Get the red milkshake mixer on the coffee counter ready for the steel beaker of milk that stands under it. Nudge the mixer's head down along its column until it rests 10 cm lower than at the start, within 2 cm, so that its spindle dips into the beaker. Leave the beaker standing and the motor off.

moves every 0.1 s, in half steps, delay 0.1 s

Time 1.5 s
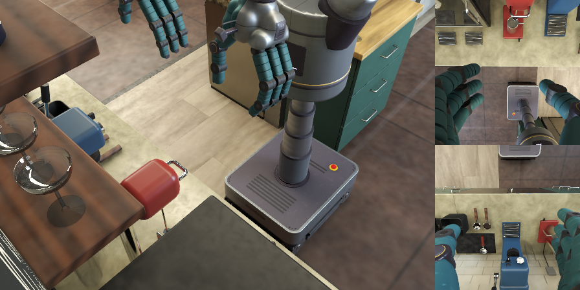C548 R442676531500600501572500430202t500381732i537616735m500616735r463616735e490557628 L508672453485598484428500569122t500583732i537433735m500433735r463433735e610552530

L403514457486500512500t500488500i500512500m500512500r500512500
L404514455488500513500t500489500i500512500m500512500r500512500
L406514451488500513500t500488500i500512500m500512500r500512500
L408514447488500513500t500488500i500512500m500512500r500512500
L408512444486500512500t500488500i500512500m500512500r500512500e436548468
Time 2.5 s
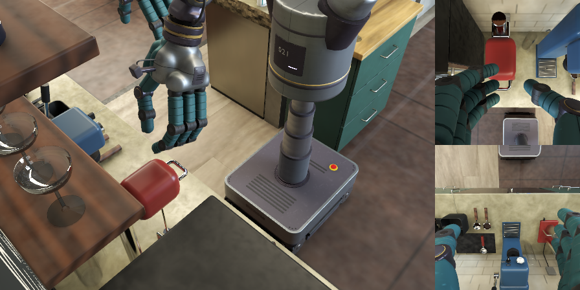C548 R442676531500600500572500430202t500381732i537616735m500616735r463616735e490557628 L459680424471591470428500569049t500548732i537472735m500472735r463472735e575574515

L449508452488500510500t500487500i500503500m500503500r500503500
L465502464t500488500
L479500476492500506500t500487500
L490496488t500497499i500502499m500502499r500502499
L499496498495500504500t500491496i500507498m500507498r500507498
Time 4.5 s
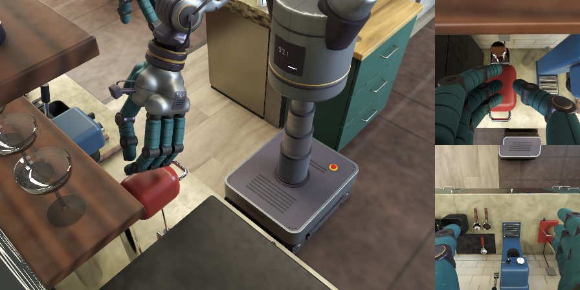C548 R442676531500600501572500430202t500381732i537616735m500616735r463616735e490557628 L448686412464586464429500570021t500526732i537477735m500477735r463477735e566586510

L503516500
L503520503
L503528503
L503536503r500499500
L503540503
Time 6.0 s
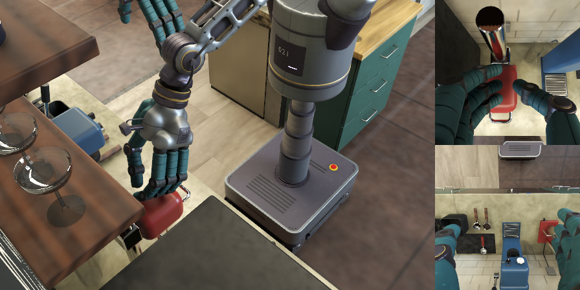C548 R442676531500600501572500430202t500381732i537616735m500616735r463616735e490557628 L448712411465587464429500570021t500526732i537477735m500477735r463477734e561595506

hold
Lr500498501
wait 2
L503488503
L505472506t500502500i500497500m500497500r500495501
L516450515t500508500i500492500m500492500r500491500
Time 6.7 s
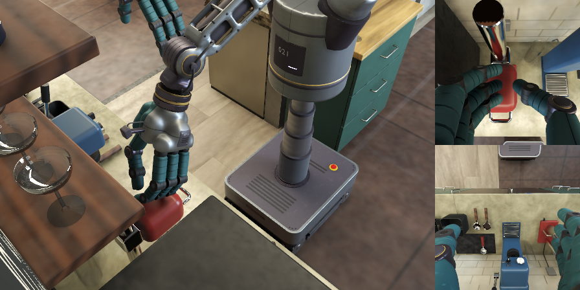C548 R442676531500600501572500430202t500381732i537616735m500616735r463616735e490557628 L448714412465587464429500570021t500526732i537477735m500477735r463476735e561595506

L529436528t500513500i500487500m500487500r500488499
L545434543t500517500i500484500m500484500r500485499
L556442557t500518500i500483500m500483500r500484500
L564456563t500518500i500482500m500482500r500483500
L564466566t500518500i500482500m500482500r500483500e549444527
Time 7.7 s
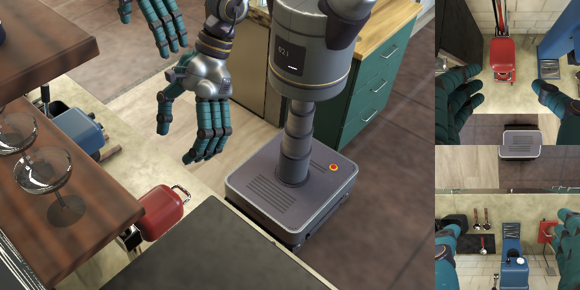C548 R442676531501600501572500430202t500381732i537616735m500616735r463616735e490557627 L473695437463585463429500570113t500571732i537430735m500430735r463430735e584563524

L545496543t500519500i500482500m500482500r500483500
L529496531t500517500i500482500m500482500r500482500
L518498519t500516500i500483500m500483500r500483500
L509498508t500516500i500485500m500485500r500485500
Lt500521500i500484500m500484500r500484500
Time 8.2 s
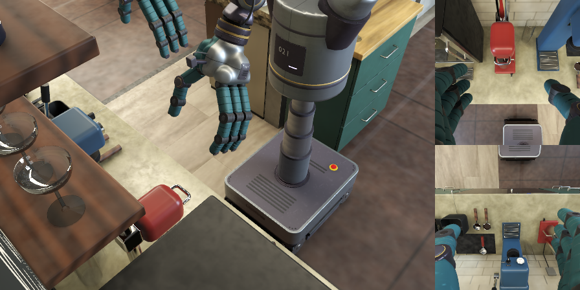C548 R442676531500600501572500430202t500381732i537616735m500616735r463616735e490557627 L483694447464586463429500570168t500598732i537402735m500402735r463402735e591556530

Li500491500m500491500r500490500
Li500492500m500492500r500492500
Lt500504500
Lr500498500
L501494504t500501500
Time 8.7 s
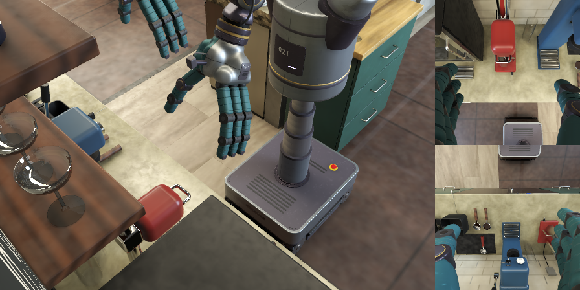C548 R442676531500600501572500430202t500381732i537616735m500616735r463616735e490557628 L483695447465587464429500570202t500619732i537383735m500383735r463383735e591556530

hold
hold
hold
L500496503
hold
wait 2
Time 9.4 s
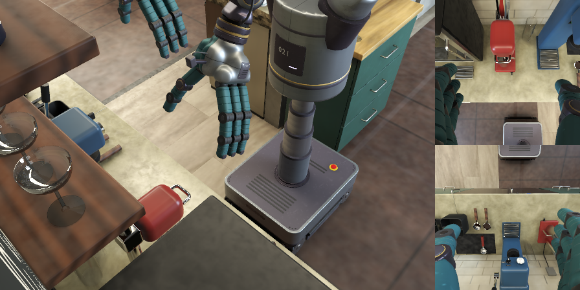C548 R442676531500600501572500430202t500381732i537616735m500616735r463616735e490557628 L483694447465587464429500570202t500620732i537383735m500383735r463383735e591556530

hold
hold
hold
hold
hold
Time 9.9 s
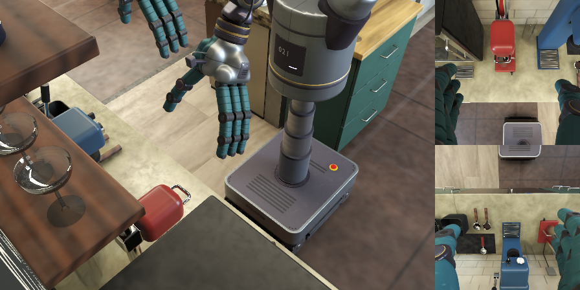C548 R442676531500600501572500430202t500381732i537616735m500616735r463616735e490557628 L483694447465587464429500570202t500620732i537383735m500383735r463383735e591556530

hold
hold
hold
hold
hold
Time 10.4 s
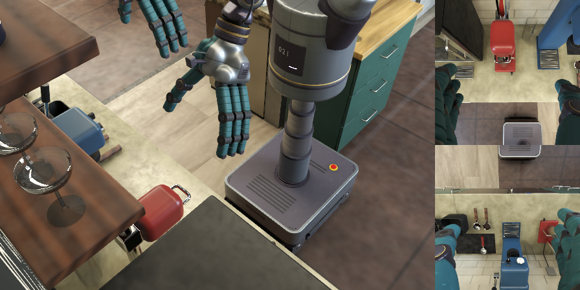C548 R442676531500600501572500430202t500381732i537616735m500616735r463616735e490557628 L483694447465587464429500570202t500620732i537383735m500383735r463383735e591556530

done
